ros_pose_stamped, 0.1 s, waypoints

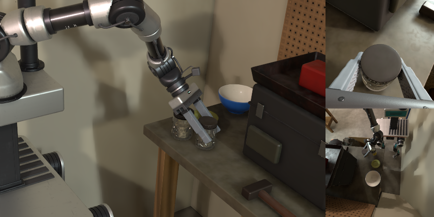R 272 592 48, 63 33 -70, 47 -88 0, 64. Camera 1368 -446 931, -70 53 -47, 57 82 7
pose: {position: {x: 0.2718, y: 0.5918, z: 0.0484}, orientation: {x: -0.896, y: -0.222, z: -0.374, w: 0.093}}
gripper: {position: 0.0644}

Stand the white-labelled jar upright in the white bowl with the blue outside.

pose: {position: {x: 0.2718, y: 0.5918, z: 0.0784}, orientation: {x: -0.896, y: -0.224, z: -0.372, w: 0.094}}
gripper: {position: 0.0544}
